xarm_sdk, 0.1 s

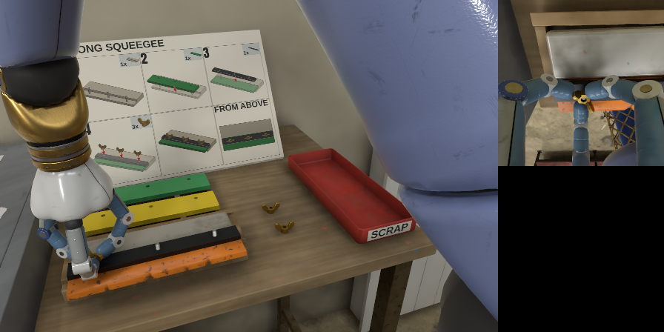R 480 136 52, 0 0 -100, -74 -68 0, 15, tips 0 -17 134, 12 7 133, -13 8 133. Base. Camera 57 170 381, 74 -49 -46, -57 -82 -2
arm.set_servo_cartesian([479.9, 136.0, 51.9, -179.9, -0.3, -47.5])
arm.set_gripper_position(88)
arm.move_thumb(0.0, -16.7, 133.6)
arm.move_index(12.5, 6.8, 133.2)
arm.move_middle(-13.1, 7.6, 133.4)
base.move(0.0, 0.0, 0.0)

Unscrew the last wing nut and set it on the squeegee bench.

arm.set_servo_cartesian([479.3, 134.9, 51.6, -179.9, -0.3, -45.5])
arm.set_gripper_position(69)
arm.move_thumb(0.0, -15.7, 130.6)
arm.move_index(8.5, 4.8, 129.2)
arm.move_middle(-9.1, 4.7, 129.4)
base.move(-0.1, -0.1, 0.0)
